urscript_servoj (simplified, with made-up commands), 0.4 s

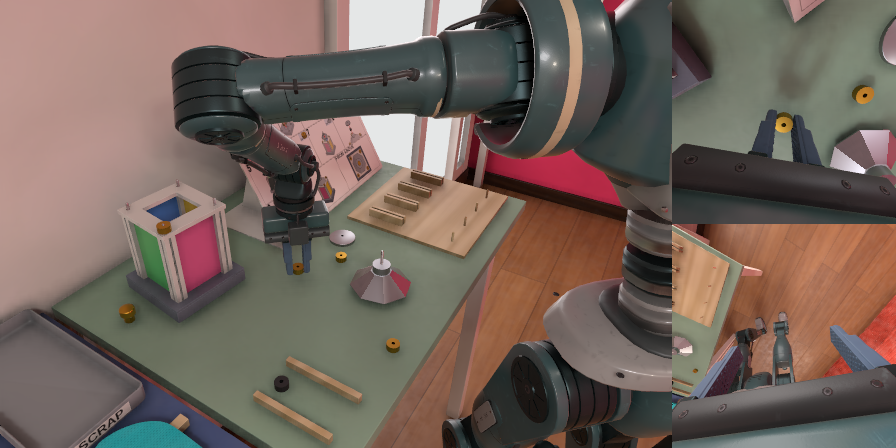R joints 92 53 -62 120 -73 115 -109, 357 -215 383, 0 0 -100, 0 -100 0, 110. L joints 59 89 -100 109 -107 52 30, 286 454 29, 0 0 -100, 6 -100 0, 20. Torso joints 457. Base. Camera -458 493 614, 82 -12 -55, -15 -99 0
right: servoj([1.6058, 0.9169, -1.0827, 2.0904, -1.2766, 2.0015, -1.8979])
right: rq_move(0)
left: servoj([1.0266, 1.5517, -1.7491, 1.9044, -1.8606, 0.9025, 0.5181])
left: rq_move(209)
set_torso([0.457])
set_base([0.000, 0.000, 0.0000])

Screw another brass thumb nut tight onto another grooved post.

right: servoj([1.6067, 0.9164, -1.0823, 2.0896, -1.2759, 2.0023, -1.8978])
left: servoj([1.0690, 1.6283, -1.6838, 1.9641, -1.8039, 0.9973, 0.6234])
left: rq_move(229)
set_base([0.000, 0.000, -0.0002])
